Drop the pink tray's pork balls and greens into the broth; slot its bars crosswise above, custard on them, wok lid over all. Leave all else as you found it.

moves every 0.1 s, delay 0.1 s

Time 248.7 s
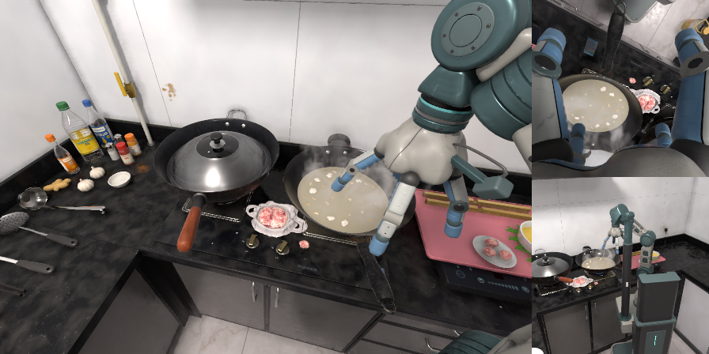C543 R553578314500600500416500554160t500407658i593500658m500593658r407500658e579551259 E532543

hold
E490502
E464507
E432514
E408518
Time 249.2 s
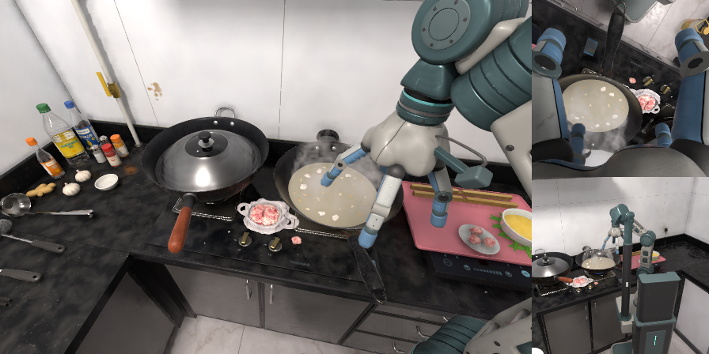C544 R545577318500600500411500546160t500407658i593500658m500593658r407500658e577551266 E527544

E402520
E418516
E449510
hold
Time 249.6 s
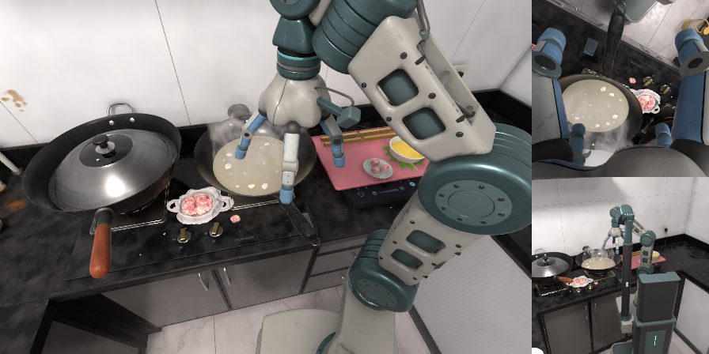C548 R507576330500600500400500509160t500407658i593500658m500593658r407500658e556549293 E505548

hold
hold
hold
hold
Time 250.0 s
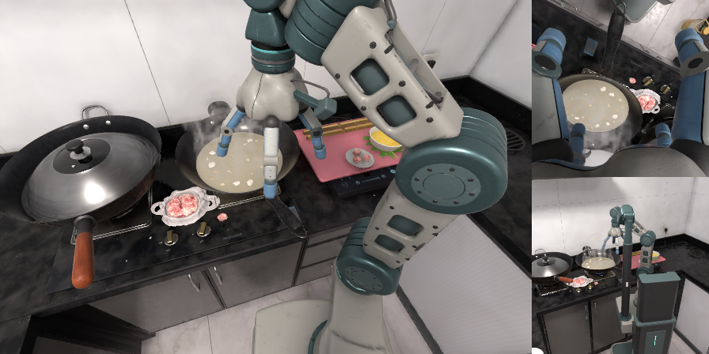C549 R502575331500600500400500504160t500407658i593500658m500593658r407500658e553549296 E502549

hold
R500499500
R500495500e500495500
R500487500e500487500
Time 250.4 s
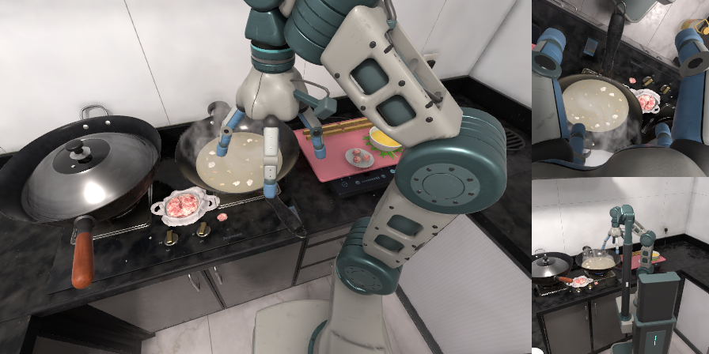C549 R502575331500600500400500504160t500407658i593500658m500593658r407500658e552549296 E502549

R500479500e499481500
R500474500e498479501
R500474500e499478500
R500476500e501478500
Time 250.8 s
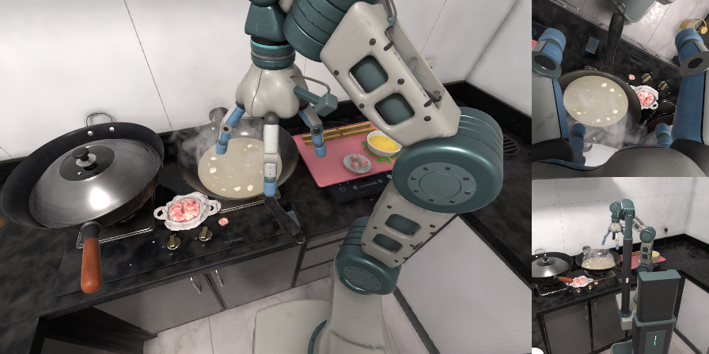C549 R502574331500600500400500504160t500407658i593500658m500593658r407500658e552550297 E502549

R500478500e501478500
R500479500e500478500
R500484500e503479498
R500492500e503487498
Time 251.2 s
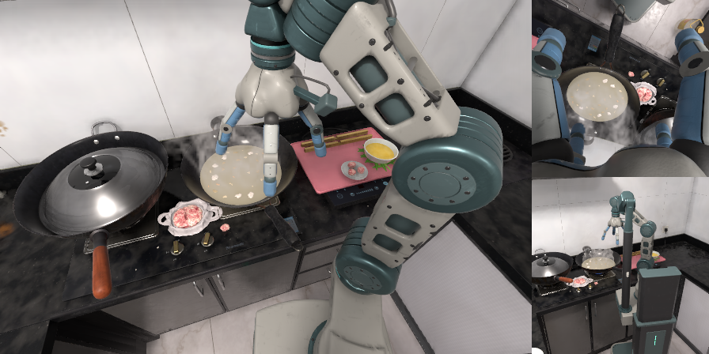C549 R502574331500600500400500504160t500407658i593500658m500593658r407500658e552550297 E502549

hold
hold
hold
hold
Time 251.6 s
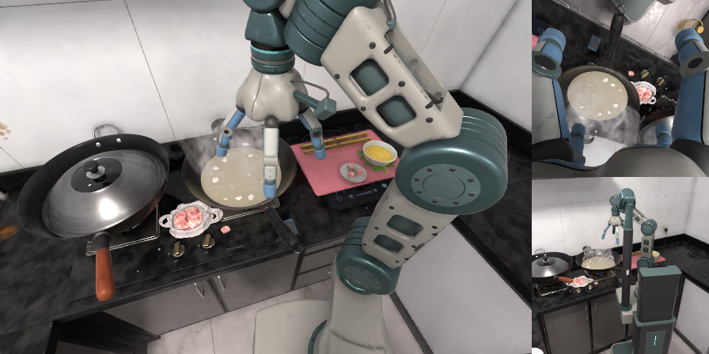C549 R502576331500600500400500504160t500407658i593500658m500593658r407500658e553549296 E502549

hold
B495500494
B484500482
B470501468
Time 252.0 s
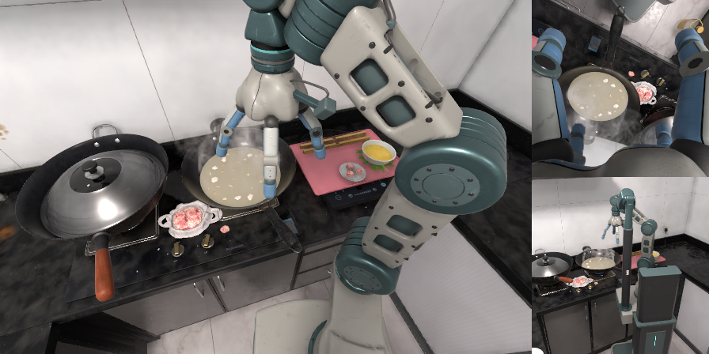C549 R502576330500600500400500504160t500407658i593500658m500593658r407500658e552549297 E502549

R502498497 B459502455
B450503445
B443503439
R500500499 B440503437
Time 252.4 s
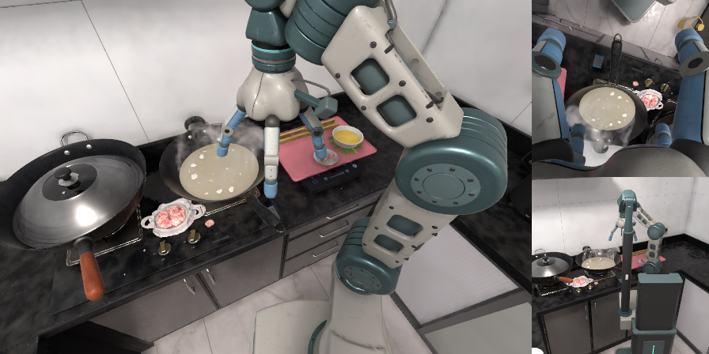C549 R502575331500600500400500504160t500407658i593500658m500593658r407500658e551549299 E502549

B440504436
B443503438
B449503447
B458502457
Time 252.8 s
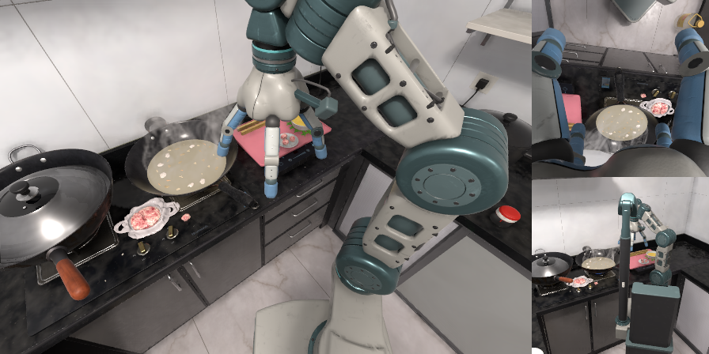C549 R502575331500600500400500504160t500407658i593500658m500593658r407500658e551549300 E502549

B469501468
R499500502 B482501483
B496500493
R499501502 B509500495
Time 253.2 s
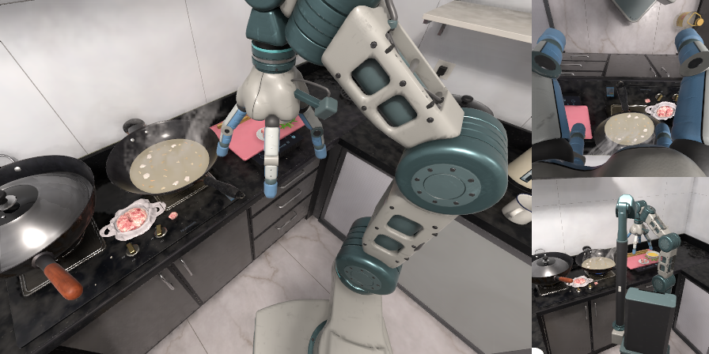C549 R502575331500600500400500504160t500407658i593500658m500593658r407500658e552549297 E502549

B521500488
B532500479
B542499471
B551498466
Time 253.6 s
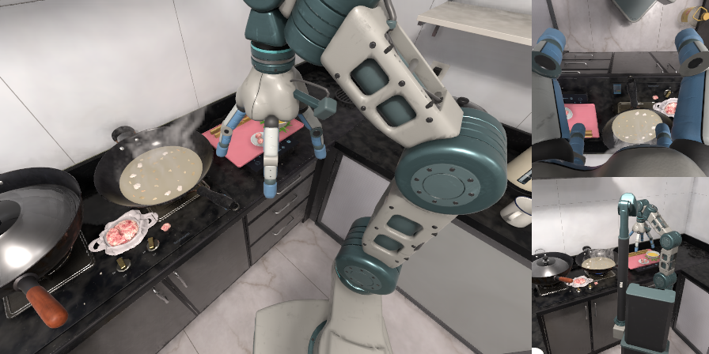C549 R502575331500600500400500504160t500407658i593500658m500593658r407500658e552549295 E502549

B557498464
B561498464
B563498463
B563498462
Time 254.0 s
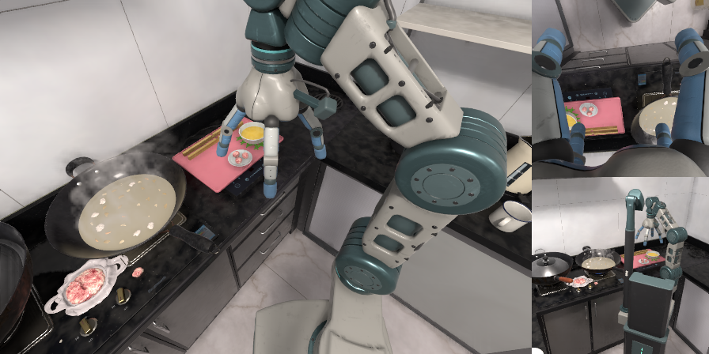C549 R502575331500600500400500504160t500407658i593500658m500593658r407500658e552549293 E502549

B560498464
B554498467
B547499473
B538499479
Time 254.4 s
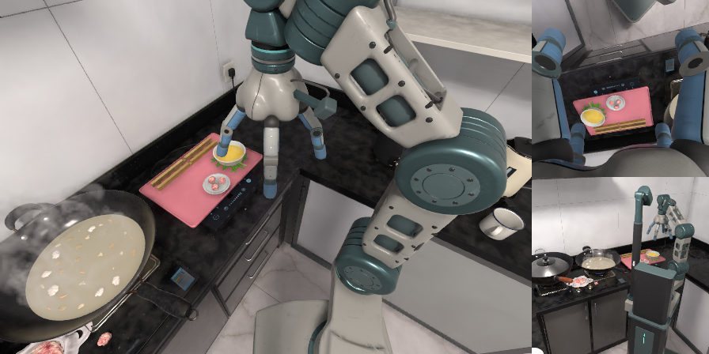C549 R502576331500600500400500504160t500407658i593500658m500593658r407500658e552549294 E502549

B527499484
B516500491
B506500500
B502500509
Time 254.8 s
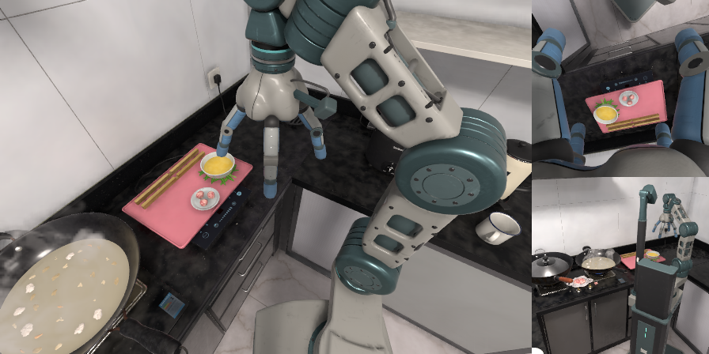C549 R502575331500600500400500504160t500407658i593500658m500593658r407500658e552549296 E502549

B504500519
B508500530
R499500501 B511500539
B514500547
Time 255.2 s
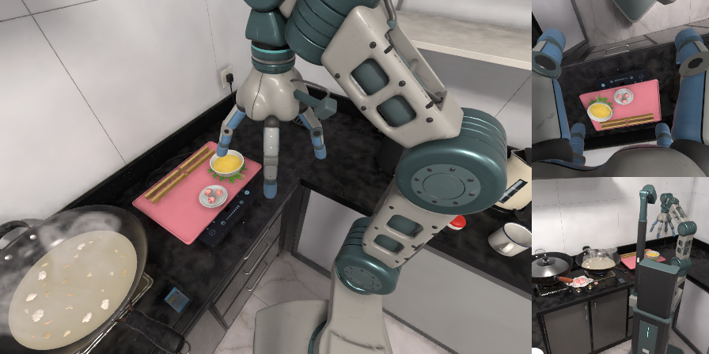C549 R502575331500600500400500504160t500407658i593500658m500593658r407500658e553549295 E502549

R499500499 B516501555
B518501563
B519501568
B521501572
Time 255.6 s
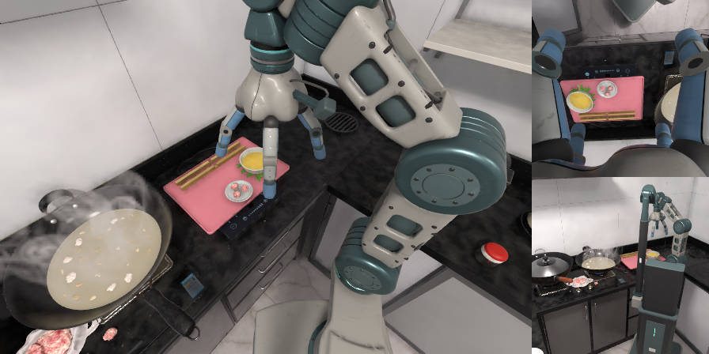C549 R502575330500600500400500504160t500407658i593500658m500593658r407500658e554549295 E502549

B522501576
B522502578
B522502579
B523502577
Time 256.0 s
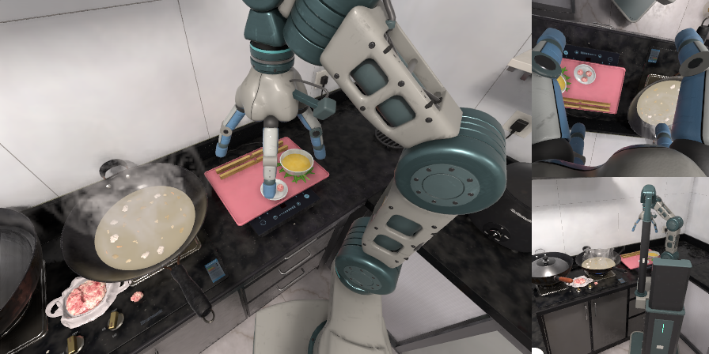C549 R502575330500600500400500504160t500407658i593500658m500593658r407500658e554549295 E502549

B522502574
B520501570
B519501564
B517501559
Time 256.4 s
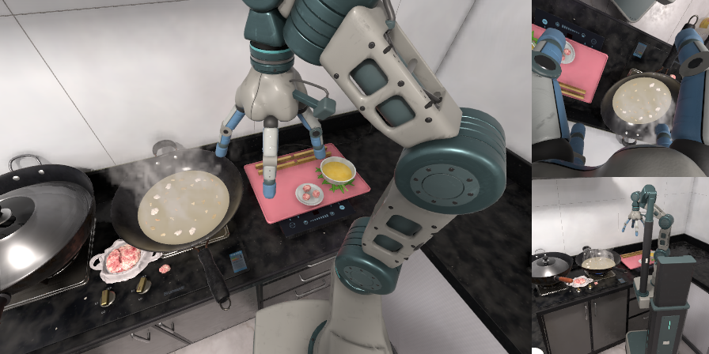C549 R502575330500600500400500504160t500407658i593500658m500593658r407500658e554549295 E502549

B515501552
B513501543
B510501533
B507500523
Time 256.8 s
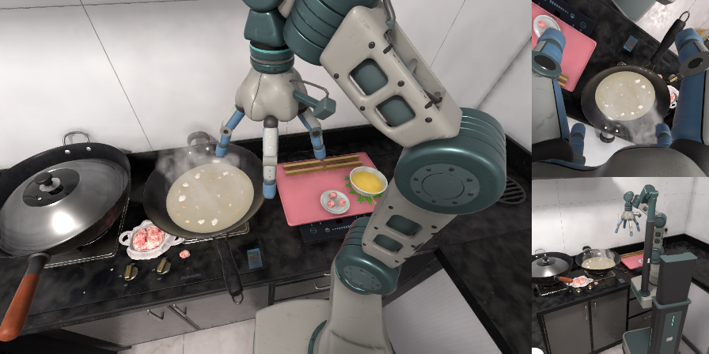C549 R502575330500600500400500504160t500407658i593500658m500593658r407500658e553549296 E502549

B504500513
R501500500
hold
hold
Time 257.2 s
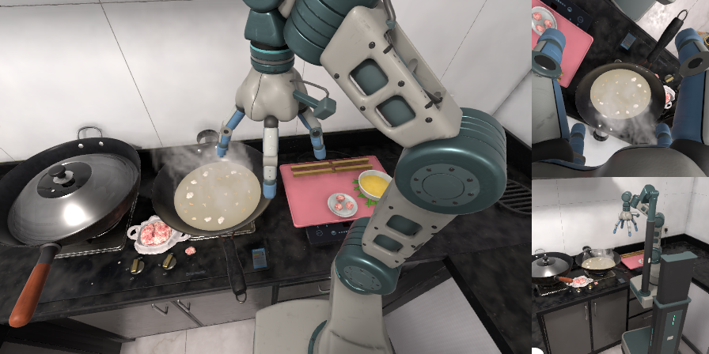C549 R502575331500600500400500504160t500407658i593500658m500593658r407500658e552549296 E502549

hold
hold
R500501501
R501504506500502500500
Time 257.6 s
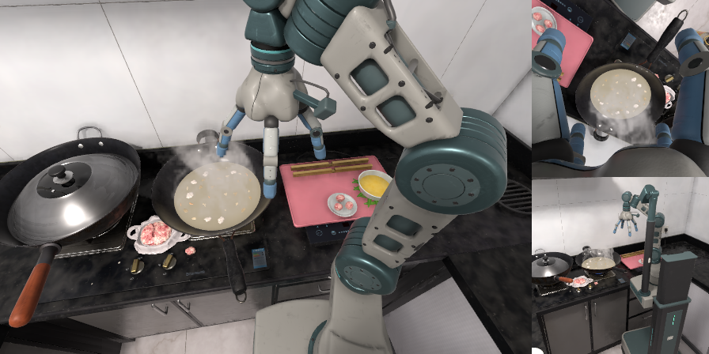C549 R502575331500600500400500504160t500407658i593500658m500593658r407500658e552549296 E502549

R502508513500504500500
R503513520500506500500
R505519526500509500500e497500499
R509525532500511500500e497500498
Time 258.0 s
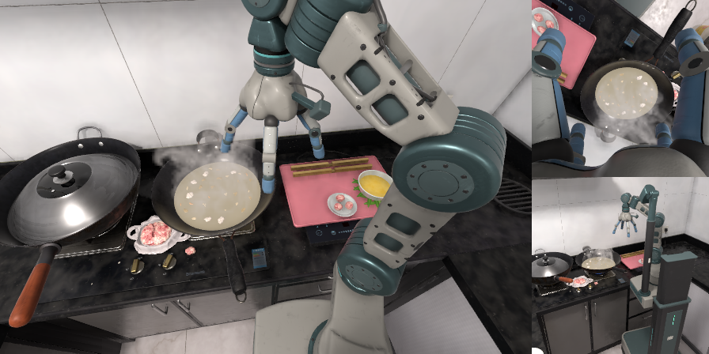C549 R503580337500600500401500511160t500407658i593500658m500593658r407500658e552549297 E502549

R514529536501513500500e497500499
R522533539501514500500e498500500
R528536540501516500500e497500500
R535540539501517500500e497500500
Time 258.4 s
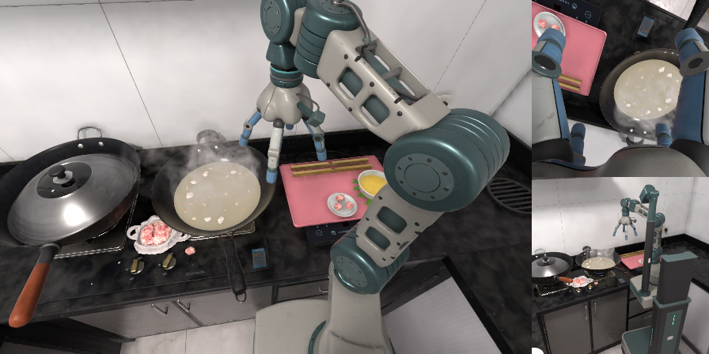C549 R510593353500600499405500530160t500407658i593500658m500593658r407500658e551549297 E502549

R541542534501517499500e497500499
R547543528501518499500e497500499
R550544522501518500500e497500499
R552543514501517500500e497500499
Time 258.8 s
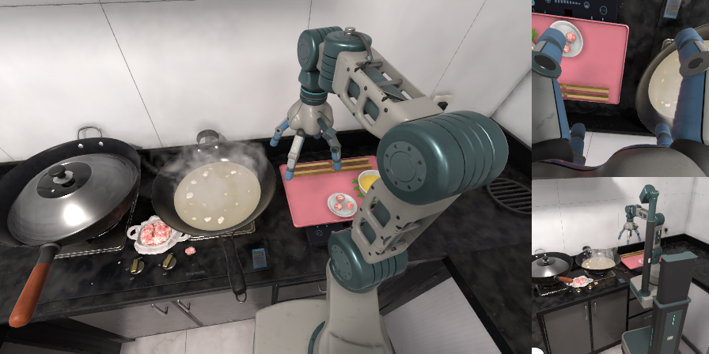C549 R529611366500600499416501554160t500407658i593500658m500593658r407500658e549549298 E502549

R550540506501516500500e497500498
R546537500501515499500e497500498
R541533495501514499500e496500498
R535529492501513499500e496500498
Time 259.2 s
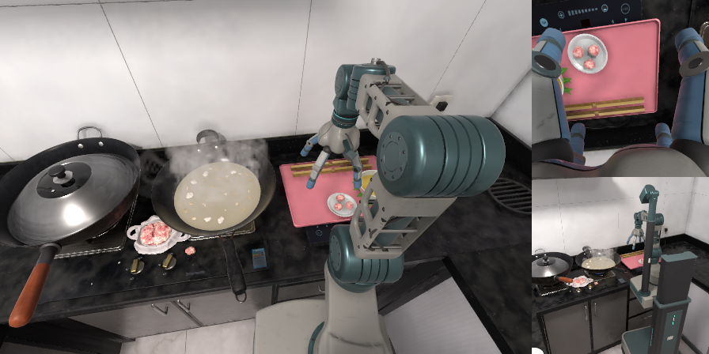C549 R549628369499600499430500572160t500407658i593500658m500593658r407500658e548549298 E502549

R528524490501510499500e497500498
R521518491500508499500e498500499
R515512493500506499500e498500499
R508506496
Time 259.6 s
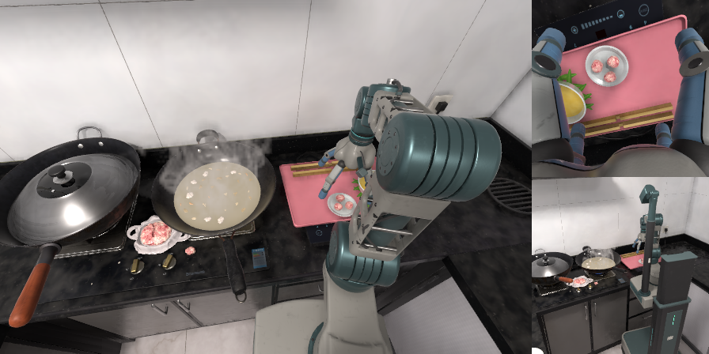C549 R561638365499600500441500581160t500407658i593500658m500593658r407500658e547549298 E502549

hold
R500500499
hold
hold
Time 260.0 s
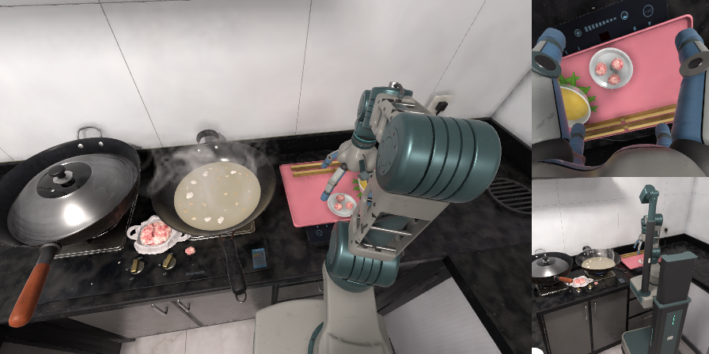C549 R562639364500600500443500582160t500407658i593500658m500593658r407500658e547549298 E502549

R501506501t500507500i493500500m500493500r507500500
R501513501499499501500t500512500i488500500m500488500r512500500
R502520501498499503500t500511500i489500500m500489500r511500500
R502524500498499503500t500511499i489500499m500489499r511500499
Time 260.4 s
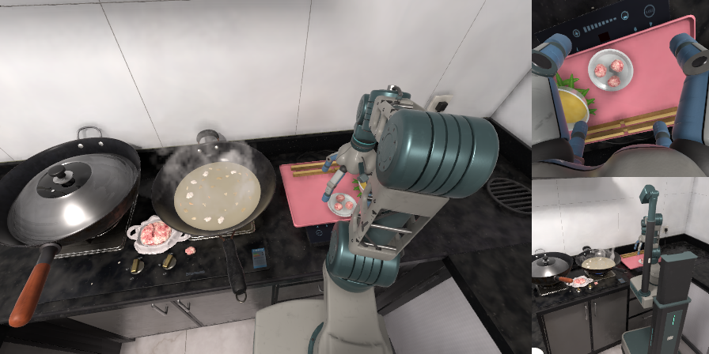C549 R562643364499600499442500581149t500416658i584500658m500584658r416500658e548549300 E502549

R502526501498499503500t500511500i489500500m500489500r511500500
R502526501498498503500t500511500i489500500m500489500r511500500
R503526501498498503500t500512500i488500500m500488500r512500500
R503525501499499503500t500511500i489500500m500489500r511500500
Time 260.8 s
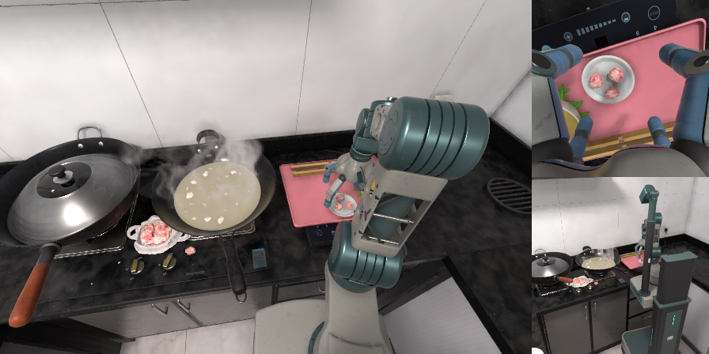C549 R563654364494600495440501580122t500430658i572500658m500571658r429500658e551550308 E502549

R502525502499499503500t500512500i489500500m500489500r511500500
R501524501499499502500t500512500i489500500m500489500r511500500
R501522501499499501500t500512500i489500500m500489500r511500500
R499520500t500512500i488500500m500488500r512500500
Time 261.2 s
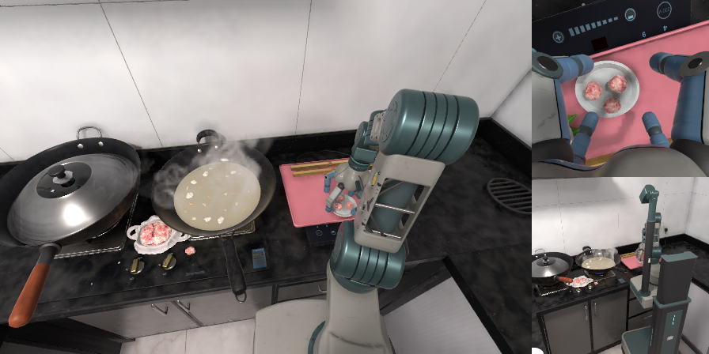C549 R563665365491599493439500579093t500446658i558500658m500558658r442500658e555552316 E502549

R500516500t500512500i488500500m500488500r512500500
R500512499t500512500i488500500m500488500r512500500
Rt500513500i487500500m500487500r513500500
R499504498t500513500i487500500m500487500r512500500
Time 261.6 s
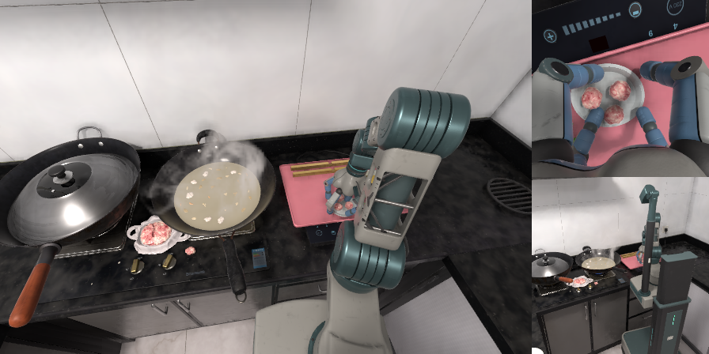C549 R564670366491599493439500579064t500461658i544500658m500544658r455500657e557554321 E502549

Rt500513500i487500500m500499499r512500500
Rt500513500i487500500r512500500
Rt500513499i487500499r511500500
Rt500506500i487500500r511500501
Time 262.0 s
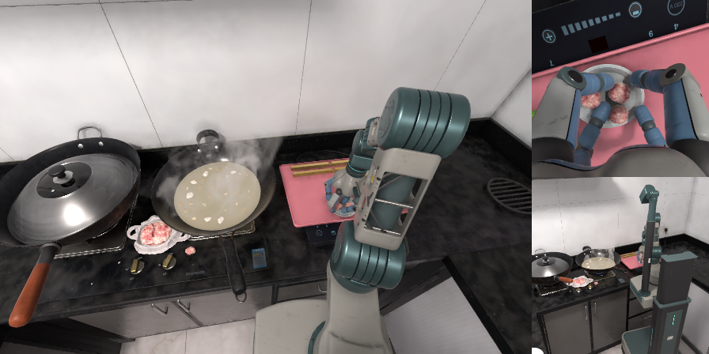C549 R564671365491599493438500579045t500478658i528500658m500542658r470500657e557554321 E502549

Rt500504500i492500500r511500501
Rt500502500i495500500r510500500
Ri498500499m500499500r501500499
Rt500504498i492500496m500494499r503500497
